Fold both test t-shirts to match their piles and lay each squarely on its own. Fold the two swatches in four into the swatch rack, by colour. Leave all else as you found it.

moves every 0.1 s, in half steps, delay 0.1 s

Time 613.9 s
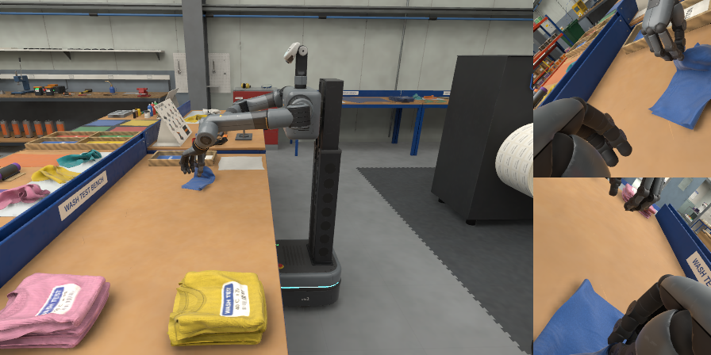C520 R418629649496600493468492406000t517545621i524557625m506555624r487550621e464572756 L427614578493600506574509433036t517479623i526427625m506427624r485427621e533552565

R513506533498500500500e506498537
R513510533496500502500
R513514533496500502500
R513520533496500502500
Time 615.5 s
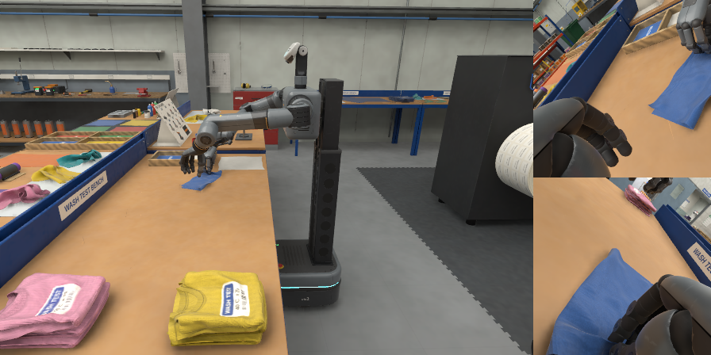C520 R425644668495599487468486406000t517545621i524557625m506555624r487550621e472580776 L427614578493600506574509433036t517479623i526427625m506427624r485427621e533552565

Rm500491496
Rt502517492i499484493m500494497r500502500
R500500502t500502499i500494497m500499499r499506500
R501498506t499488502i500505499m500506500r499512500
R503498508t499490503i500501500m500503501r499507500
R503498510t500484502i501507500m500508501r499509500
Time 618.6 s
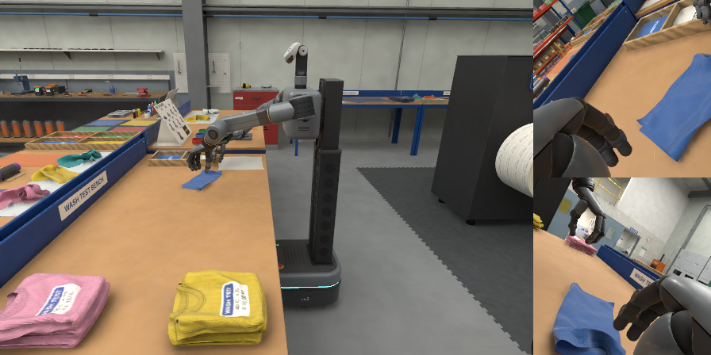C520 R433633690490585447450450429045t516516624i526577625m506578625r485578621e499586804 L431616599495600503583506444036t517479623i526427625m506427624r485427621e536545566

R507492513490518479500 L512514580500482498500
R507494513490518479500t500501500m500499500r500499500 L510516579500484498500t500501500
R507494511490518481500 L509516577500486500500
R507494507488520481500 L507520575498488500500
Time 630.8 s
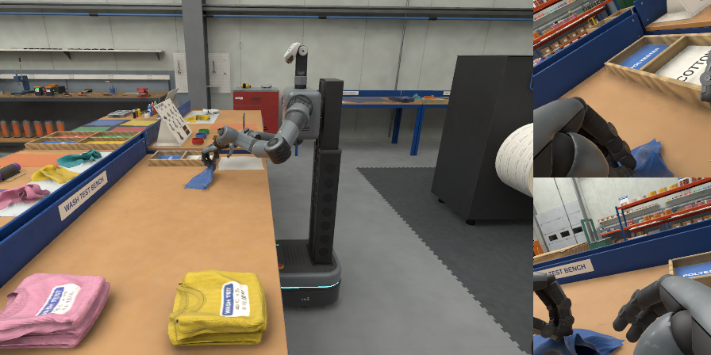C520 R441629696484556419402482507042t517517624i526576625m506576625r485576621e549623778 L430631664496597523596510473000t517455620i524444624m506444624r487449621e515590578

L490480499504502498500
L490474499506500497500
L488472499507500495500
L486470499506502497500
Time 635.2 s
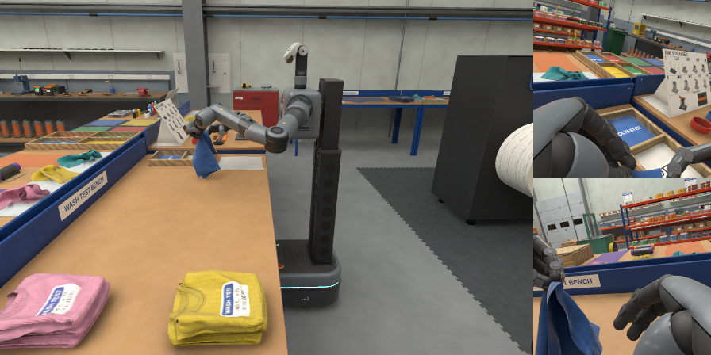C520 R429605685485564425402482504046t516515624i526578625m506578625r485578621e522626768 L420589657518564574596506471000t517455620i524444624m506444624r487449621e513578574

hold
hold
hold
hold
R508500499506496503500e492492517
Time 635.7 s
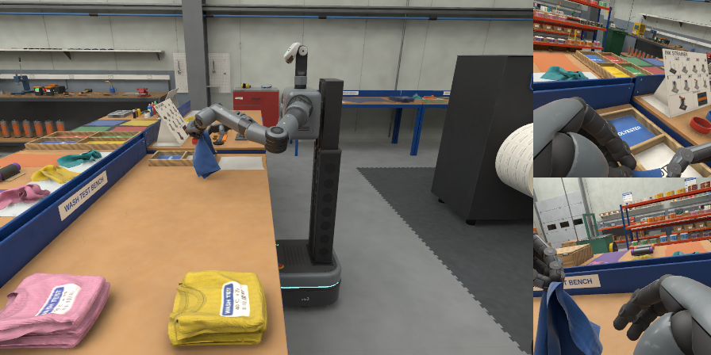C520 R429605685485564425402482505046t516515624i526578625m506578625r485578621e522626768 L420589657518564574596506471000t517455620i524444624m506444624r487449621e512578574

R518502498514490503500t500501500i500499500m500499500e490488525
R528502499522484506500e485486529
R534502497525480509500r500499500e481484532
R537502496527480509500m500499500
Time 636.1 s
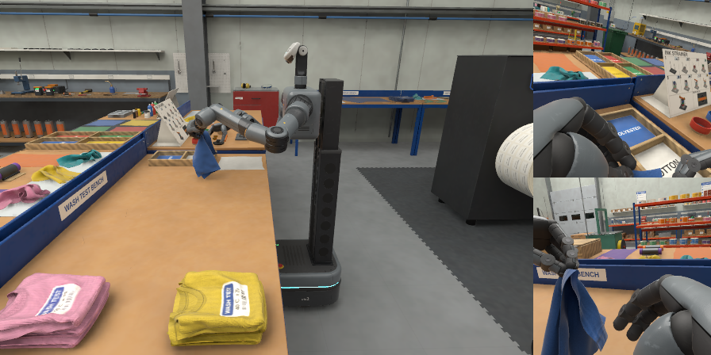C520 R434605685488572431403478494045t516516624i526577625m506578625r485578621e520624772 L420589657518564574596506471000t517455620i524444624m506444624r487449621e513577574

R535500493529480509500t500501500
R535500495529478509500i500499500m500499500
R533502495529478509500i500499500r500499500
R531502493529480509500t500504500i500498500m500498500
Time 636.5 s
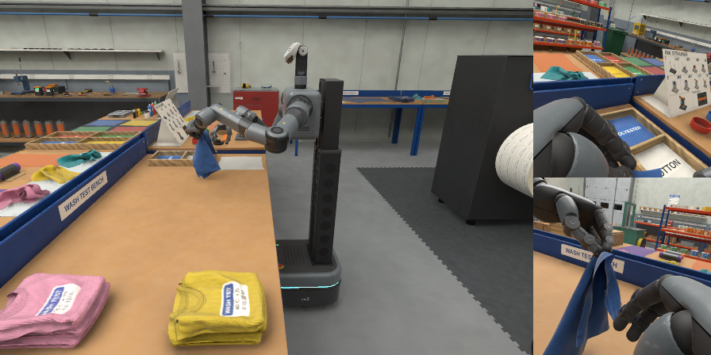C520 R442606684492584447407475474043t517517624i526577625m506577625r485577621e515620779 L420589657518564574596506471000t517455620i524444624m506444624r487449621e513578574

R529500491529480509500t500502500r500499500
R525500490527478509500t500504500i500498500r500499500
R521500490527478509500t501500500i500499500r500498500
R517500490529480509500t500499500r500499500
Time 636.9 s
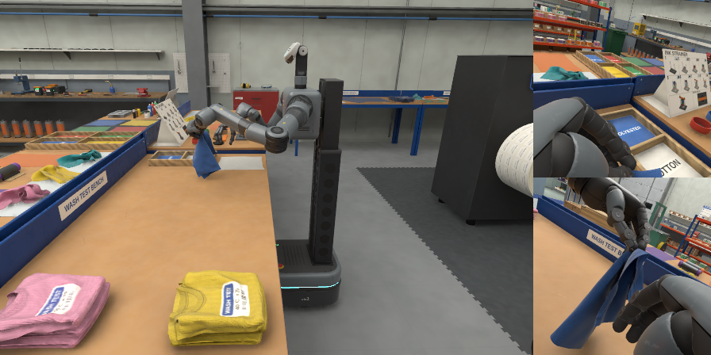C520 R448607682492594467415477452038t517520624i526575625m506575625r485575621e505614781 L420589657518564574596506471000t517455620i524444624m506444624r487449621e513578574

R515500489529480509500t500499500i500499500m500499500r500499500
R511500491529480509500
R509498491527480509500t500501500r500499500
R507500491525480512500m500499500
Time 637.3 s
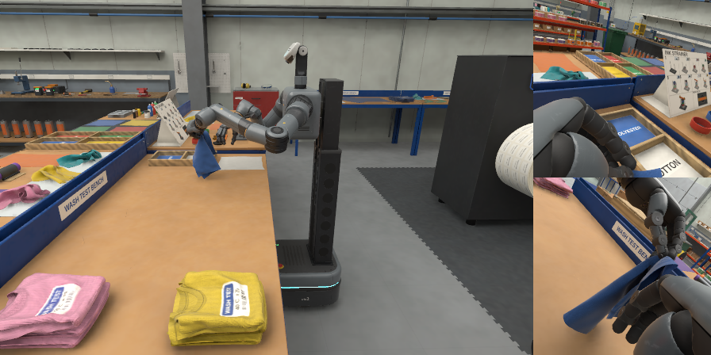C520 R451607681490598485424482437038t517519624i526574625m506574625r485575621e497609780 L420589657518564574596506471000t517455620i524444624m506444624r487449621e513578574

R503500490520480518500r500499500
R503500488518480522500t500501500i500499500 L502500500
R503500486516478524500r500499500
R502500482516478526500m500499500
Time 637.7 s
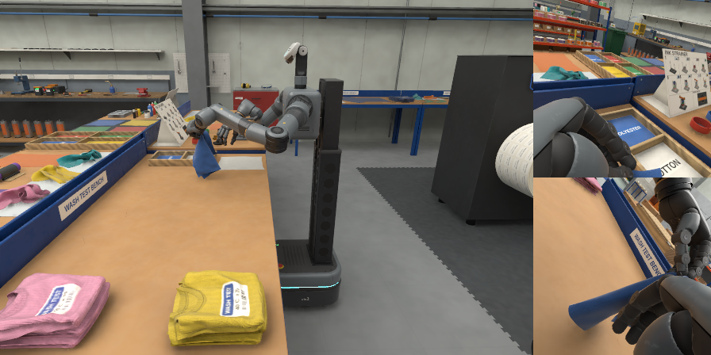C520 R451607679477597498437483424037t517520624i526573625m506573625r485574621e490604779 L420589657518564574596506471000t517455620i524444624m506444624r487449621e513578574

R500500480516480526500t500501500r500499500
R500500478516480524500
R500502478516480524500
R498502478518480526500t500501500i500499500
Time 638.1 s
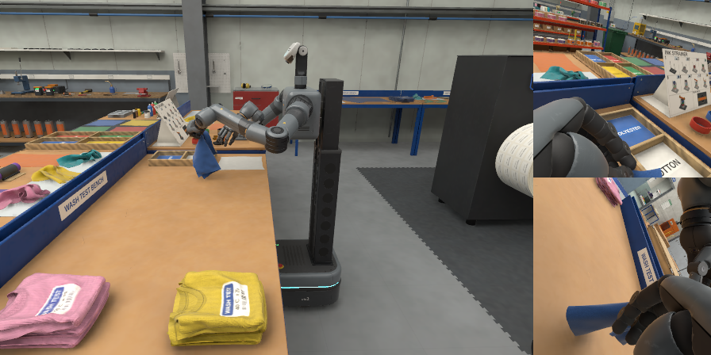C520 R450607675458591505453483413035t517521624i526573625m506573625r485573621e486601778 L420589657518564574596506471000t517455620i524444624m506444624r487449621e513578574

R498502480518480526500i500499500r500499500
R498500480516478524500m500499500
R496500480516478524500
R496502482516480524500t500501500i500499500
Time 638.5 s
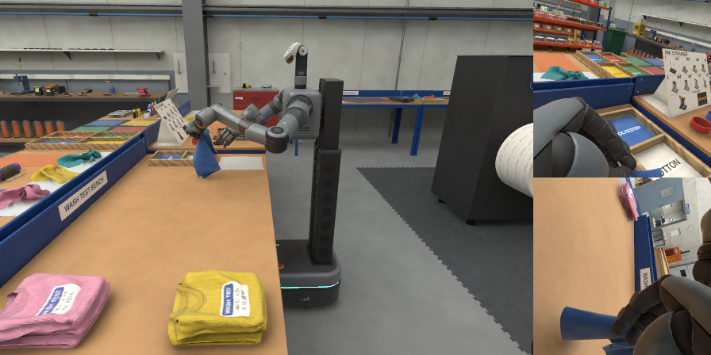C520 R449607670441580508470488405034t517521624i526572625m506572625r485572621e482597776 L420589657518564574596506471000t517455620i524444624m506444624r487449621e513578574

R498502484516480524500i500501500r500499500
R497502486516480526500t500505499i500498500m500499500
R495504489516480524500t500501500i500499500
R495504493512484517500
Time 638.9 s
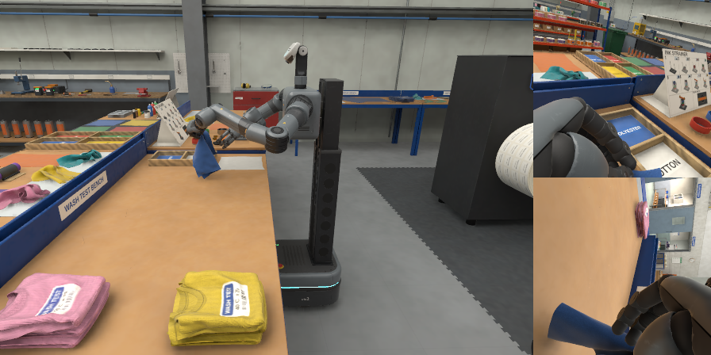C520 R448607667426567507487495401031t517524623i526571625m506571625r485571621e478594774 L420589657518564574596506471000t517455620i524444624m506444624r487449621e513578574

R492502495507490511500
R488506497503496506500
R484508498e496492502
R484512498
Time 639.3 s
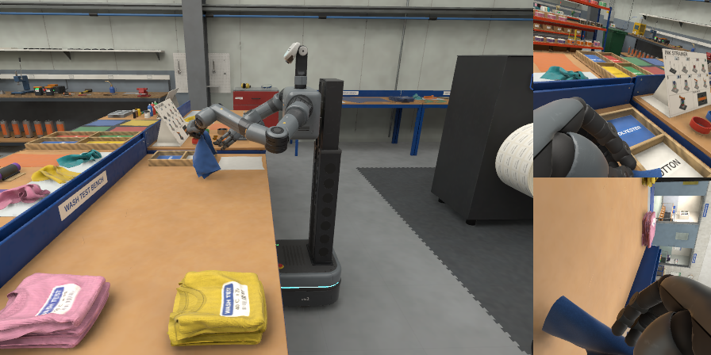C520 R446608666421561506493500400031t517523624i526571625m506571625r485571621e477592775 L420589657518564574596506471000t517455620i524444624m506444624r487449621e513578574

R482516498
R478518498
R474520497
R472522499
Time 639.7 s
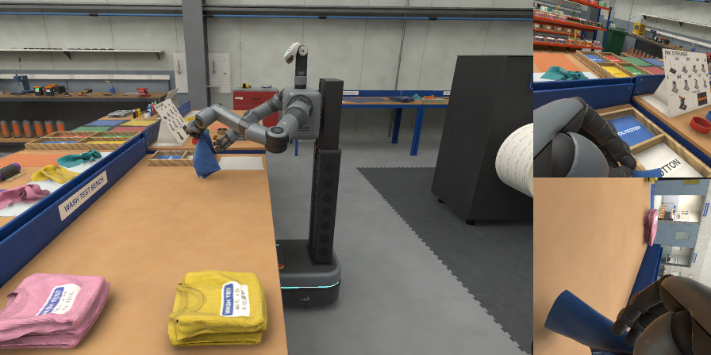C520 R441612665421561506493500400031t517523624i526571625m506571625r485571621e477591775 L420589657518564574596506471000t517455620i524444624m506444624r487449621e513578574

R474522499
R480518500
R486512501
R492506501
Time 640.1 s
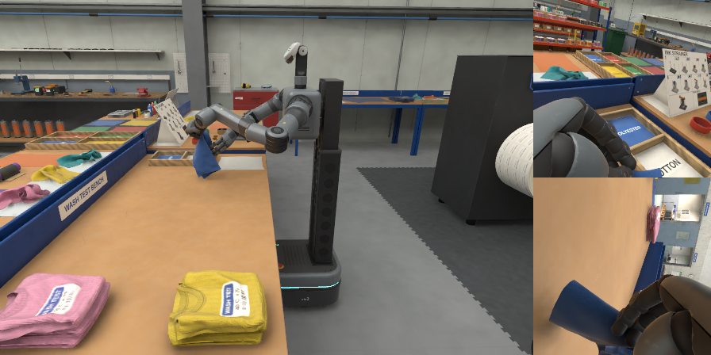C520 R436616665421561505493500400031t517523624i526571625m506571625r485571621e477592775 L420589657518564574596506471000t517455620i524444624m506444624r487449621e513578574

hold
R500500500
hold
hold
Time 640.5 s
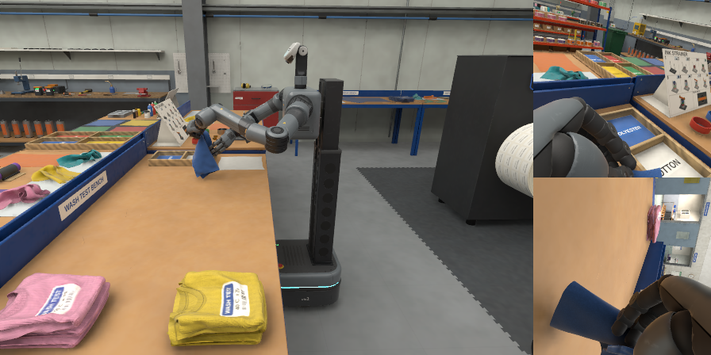C520 R435617665421561506493500400031t517523624i526571625m506571625r485571621e478592775 L420589657518564574596506471000t517455620i524444624m506444624r487449621e513578574

hold
hold
hold
hold
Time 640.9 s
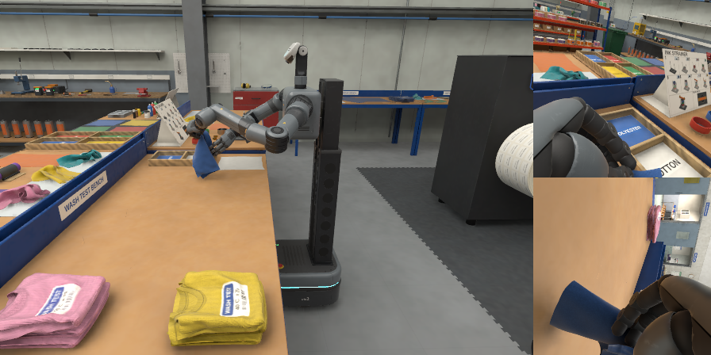C520 R435617665421561505493500400031t517523624i526571625m506571625r485571621e478592775 L420589657518564574596506471000t517455620i524444624m506444624r487449621e513578574

hold
Rt500501500m500499500
Rr500495500
Rt500509498i500495499m500497499r501494500
Rt500503500i500498500m500497500r500498500
Rt500505499i500498500m500498500r500497500
Rt501513497i499493499m500496499
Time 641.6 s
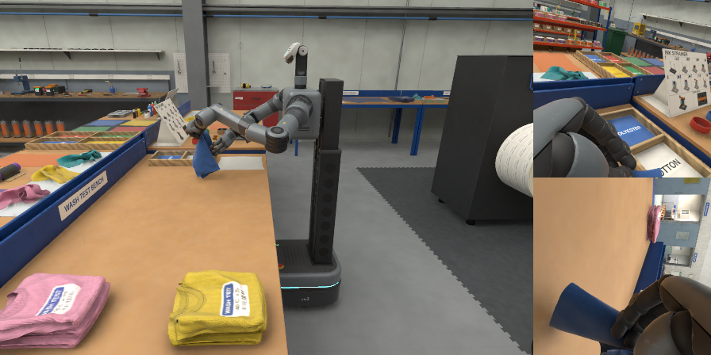C520 R435617665421561505493500400023t517528623i525568624m506568624r486566621e478592775 L420589657518564574596506471000t517455620i524444624m506444624r487449621e513578574

Rt500501500i500499500m500499500r500499500
Rt500507498i500495499m500497499r500497500
Rt499495502i500500501m500499501r500498500
Rt500499502i500498501m500496501r500495500
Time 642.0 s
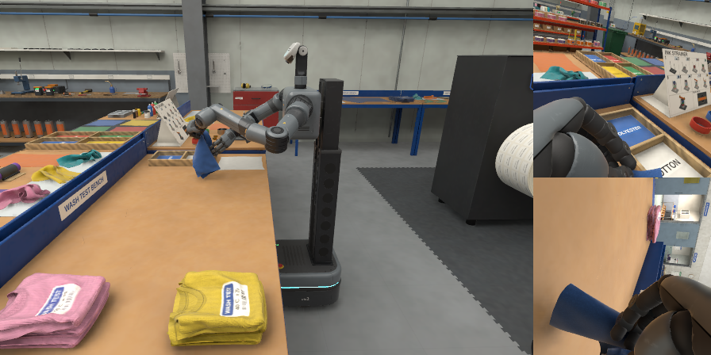C520 R435617665421561505493500400013t517535622i525564624m506565624r486563621e478592775 L420589657518564574596506471000t517455620i524444624m506444624r487449621e513578574

Rt500499502i500498501
Rt500503500i500495500m500495500r500495500
Rt500505500i499494500m500494500r500495500
Rt500505500i499494500m500494500r500495500
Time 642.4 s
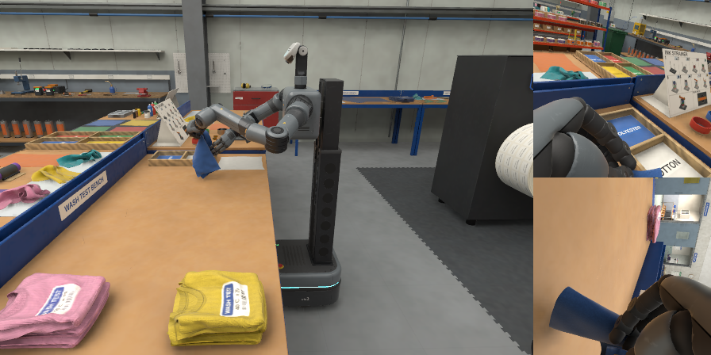C520 R435617665421561505493500400010t517534624i525560625m506560625r486558621e478592775 L420589657518564574596506471000t517455620i524444624m506444624r487449621e513578574

Rt500504500i499494500m500494500r500495500
Rt500505500i499494500m500494500r500495500
Rt500505500i499494500m500494500r500495500
Rt500505500i499493499m500494500r500495500
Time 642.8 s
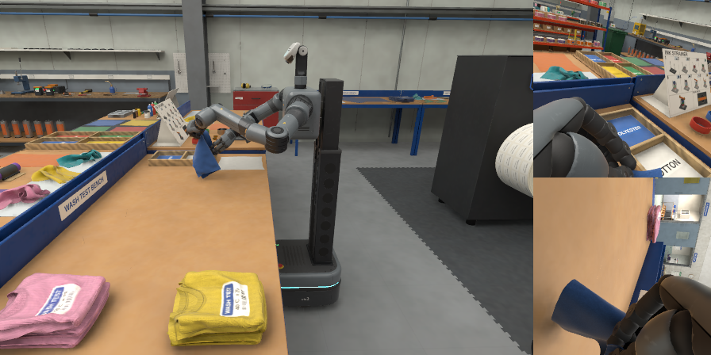C520 R435617665421561505493500400000t517539624i524554626m506553625r487552621e478592775 L420589657518564574596506471000t517455620i524444624m506444624r487449621e513578574

Rt500507499m500495499
Rt501511496i499492497m500496497
Rt503524490i499485494m500492495
Rt505535483i498479490m500488493
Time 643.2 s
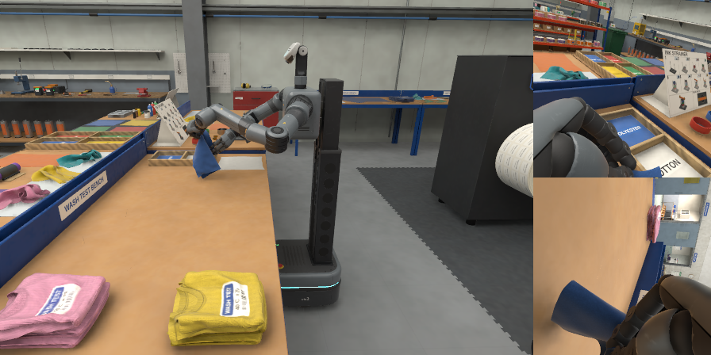C520 R435617665421561505493500400000t516539625i524551625m506551626r487548621e478592775 L420589657518564574596506471000t517455620i524444624m506444624r487449621e513578574

Rt505536481i498478489m500487493
Rt506535482
hold
hold
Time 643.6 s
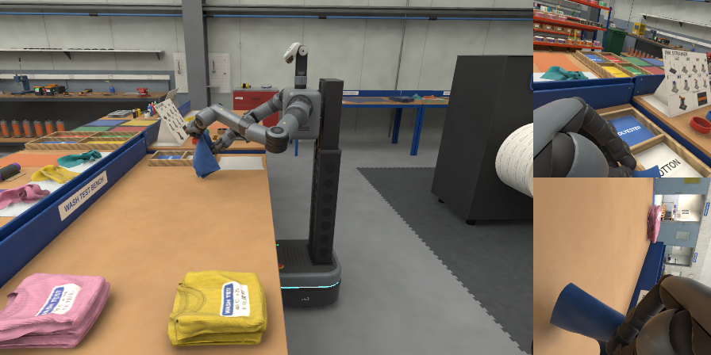C520 R435617665421561505493500400000t515542624i524548624m506552626r487548621e478592775 L420589657518564574596506471000t517455620i524444624m506444624r487449621e513578574

hold
hold
hold
hold
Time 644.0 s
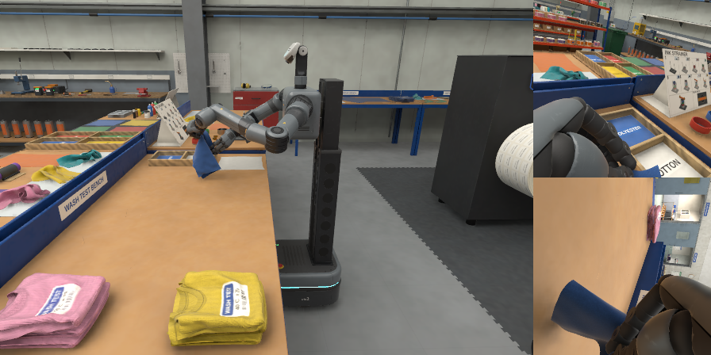C520 R435617665421561505493500400000t515542624i524549624m506552626r487548621e478592775 L420589657518564574596506471000t517455620i524444624m506444624r487449621e513578574

hold
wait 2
R504492504500500496500
R505484509499502492500
R507474515499506490500
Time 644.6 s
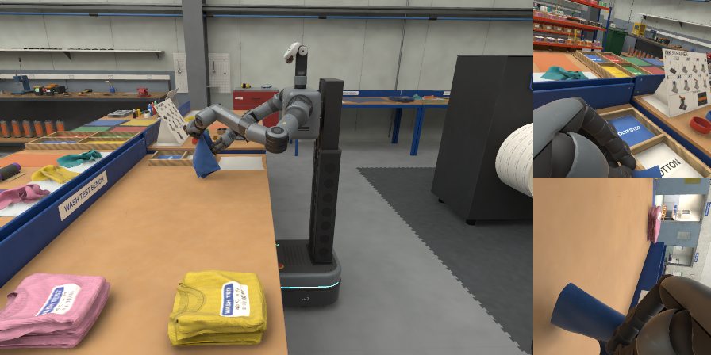C520 R436615666423563506492500400000t515542624i524549624m506552626r487548621e477591776 L420589657518564574596506471000t517455620i524444624m506444624r487449621e513578574

R510468519497508486500
R512464523497508486500
R512462523497506486500
R512462523498506484500
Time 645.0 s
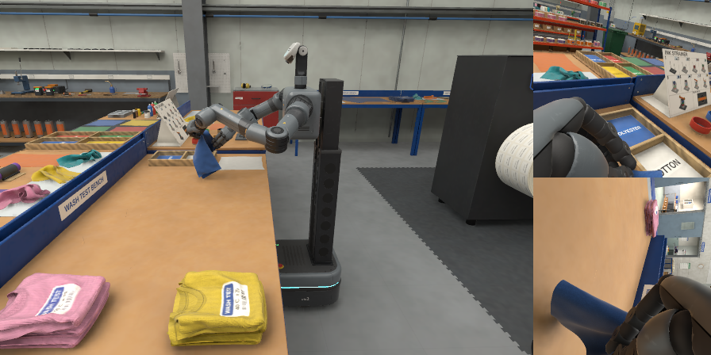C520 R438609670429570508488499401000t515542624i524549624m506552626r487548621e477588778 L420589657518564574596506471000t517455620i524444624m506444624r487449621e513578574

R510462523498508484500
R510462523498508484500
R510464521499508486500
R508472517499506488500
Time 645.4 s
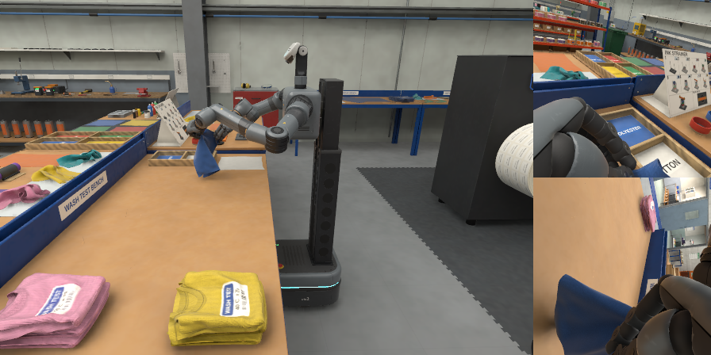C520 R441601675438578510482499402000t515542624i524548624m506552626r487548621e476584781 L420589657518564574596506471000t517455620i524444624m506444624r487449621e513578574

R507480511499504490500
R503490506
R502496502
hold
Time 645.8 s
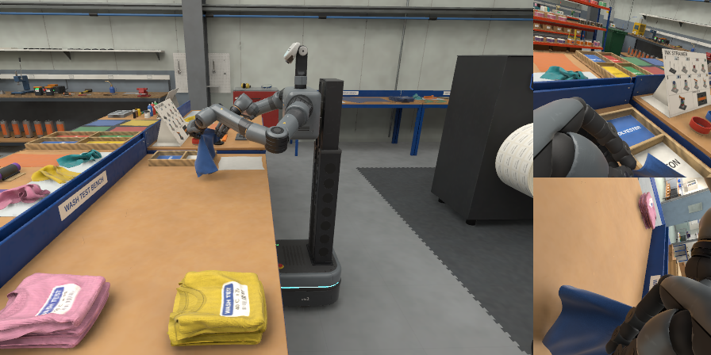C520 R442598677443581512480500402000t515542624i524548624m506552626r487549622e476582782 L420589657518564574596506471000t517455620i524444624m506444624r487449621e513578574

hold
hold
hold
hold
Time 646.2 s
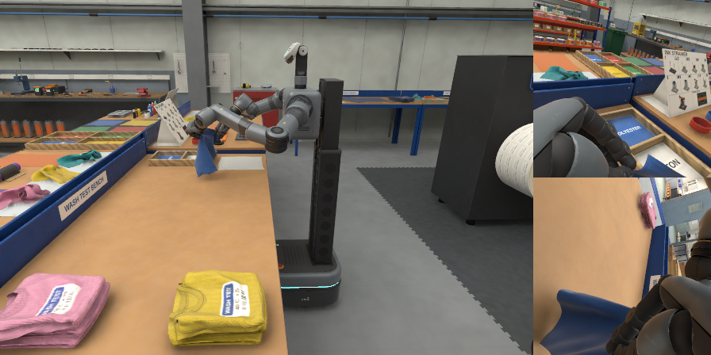C520 R442597677443581512480500402000t515542624i524548624m506552626r487549622e475582782 L420589657518564574596506471000t517455620i524444624m506444624r487449621e513578574

hold
hold
hold
hold
hold
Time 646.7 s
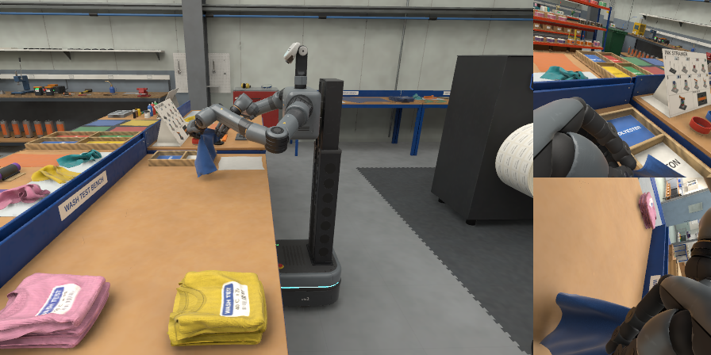C520 R442597677443581512480500402000t515542624i524548624m506552626r487549622e475582782 L420589657518564574596506471000t517455620i524444624m506444624r487449621e513578574

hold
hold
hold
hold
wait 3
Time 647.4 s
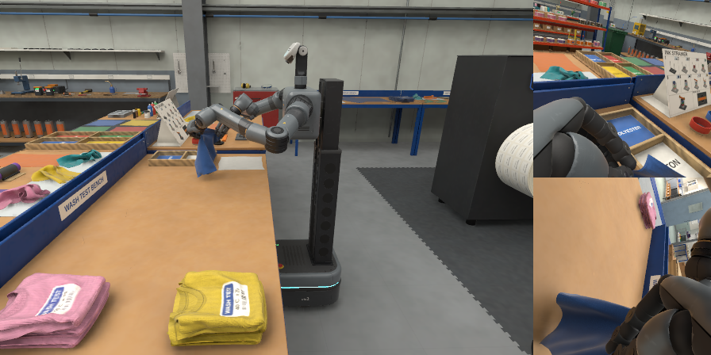C520 R442597677443581512480500402000t515542624i524548624m506552626r487549622e475582782 L420589657518564574596506471000t517455620i524444624m506444624r487449621e513578574

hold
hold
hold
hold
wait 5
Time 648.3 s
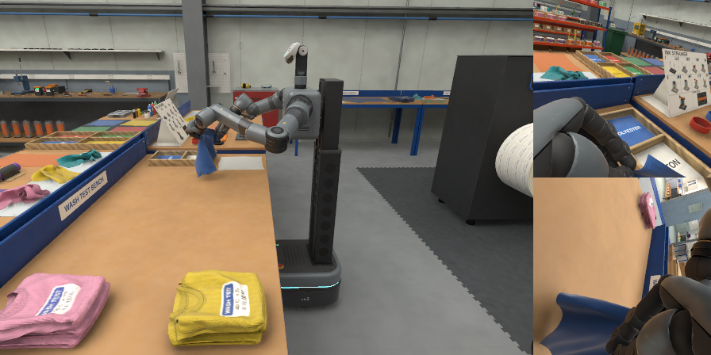C520 R442597677443581512480500402000t515542624i524548624m506552626r487549622e475582782 L420589657518564574596506471000t517455620i524444624m506444624r487449621e513578574

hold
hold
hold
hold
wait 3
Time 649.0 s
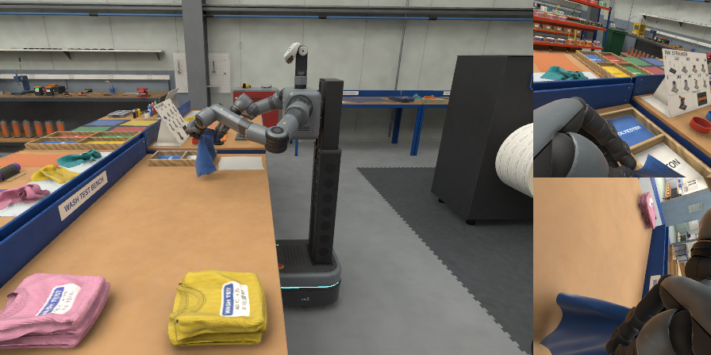C520 R442597677443581512480500402000t515542624i524548624m506552626r487549622e475582782 L420589657518564574596506471000t517455620i524444624m506444624r487449621e513578574

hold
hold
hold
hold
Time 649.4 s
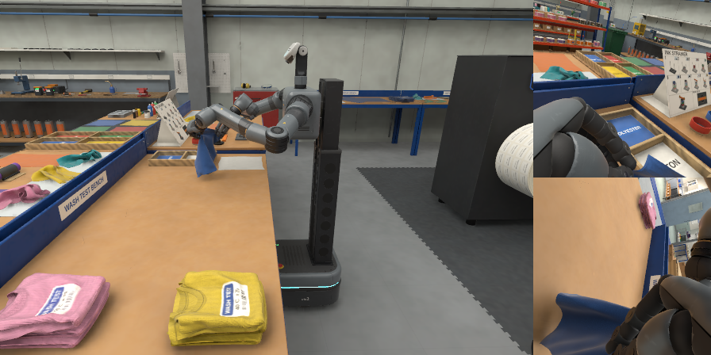C520 R442597677443581512480500402000t515542624i524548624m506552626r487549622e475582782 L420589657518564574596506471000t517455620i524444624m506444624r487449621e513578574

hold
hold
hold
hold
